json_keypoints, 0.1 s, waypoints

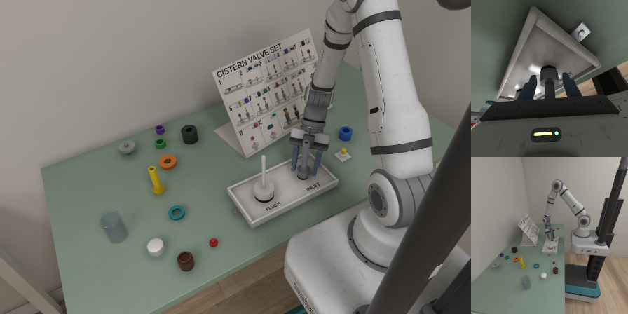R 388 -11 846, -33 36 -87, -74 -67 0, 52. Base. Camera -195 442 1627, 66 -27 -70, -43 -90 -7
{"arm": {"points": [427.0, -54.0, 951.2, 414.6, 13.7, 846.5, 361.2, -35.1, 846.2]}, "base": [0.0, 0.0, 0.000]}

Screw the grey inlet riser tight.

{"arm": {"points": [427.2, -53.9, 951.3, 414.8, 13.7, 846.5, 361.4, -35.1, 846.3]}}
